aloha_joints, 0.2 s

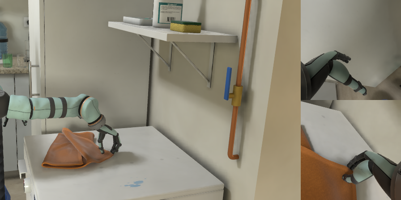R joints 26 64 -23 83 76 -61 28, 526 -451 864, -4 0 -100, 100 4 -4, 24, tips 13 21 104, 18 57 105, 4 57 105. L joints -35 15 -13 133 17 -65 30, 236 239 762, 0 0 -100, -100 0 0, 81, tips 13 10 103, 18 -89 104, 3 -89 105. Torso joints 280. Camera 156 -1658 1390, 39 89 -25, 92 -39 6
[-0.604, 0.263, -0.226, 2.326, 0.299, -1.137, 0.531, 1.00, 0.013, 0.010, 0.103, 0.018, -0.089, 0.104, 0.003, -0.089, 0.105, 0.449, 1.110, -0.397, 1.451, 1.330, -1.059, 0.480, 0.30, 0.013, 0.021, 0.104, 0.018, 0.057, 0.105, 0.004, 0.057, 0.105, 0.280]

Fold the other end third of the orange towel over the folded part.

[-0.604, 0.263, -0.227, 2.327, 0.299, -1.138, 0.531, 1.00, 0.013, 0.010, 0.103, 0.018, -0.089, 0.104, 0.003, -0.089, 0.105, 0.433, 1.117, -0.394, 1.465, 1.330, -1.054, 0.485, 0.21, 0.013, 0.024, 0.104, 0.018, 0.052, 0.105, 0.004, 0.053, 0.106, 0.280]
